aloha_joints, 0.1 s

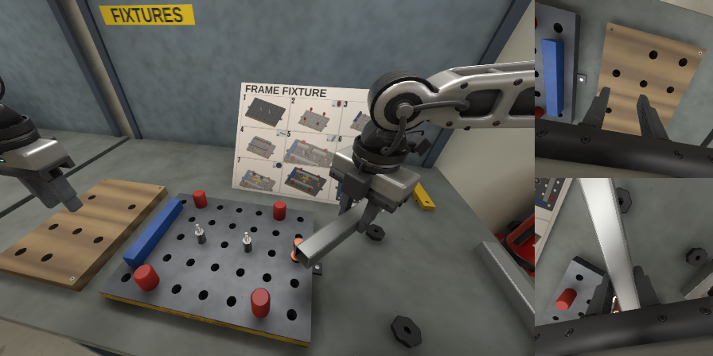R joints 121 51 -113 123 -73 82 -54, 358 -190 112, 0 -1 -100, -87 -50 1, 30. L joints 107 66 -96 100 98 -98 18, 432 340 133, 0 0 -100, 29 96 0, 40. Torso joints 356. Base. Head -6 37. Camera 127 -9 393, 79 -8 -61, -10 -100 0
[1.866, 1.144, -1.679, 1.742, 1.716, -1.709, 0.307, 0.36, 2.111, 0.893, -1.971, 2.140, -1.271, 1.434, -0.939, 0.27, 0.356, 0.000, 0.000, 0.000, -0.100, 0.650]

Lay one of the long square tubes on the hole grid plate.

[1.866, 1.146, -1.679, 1.742, 1.717, -1.709, 0.306, 0.36, 2.089, 0.713, -1.947, 2.029, -1.227, 1.395, -0.729, 0.15, 0.356, 0.000, 0.000, 0.000, -0.099, 0.650]
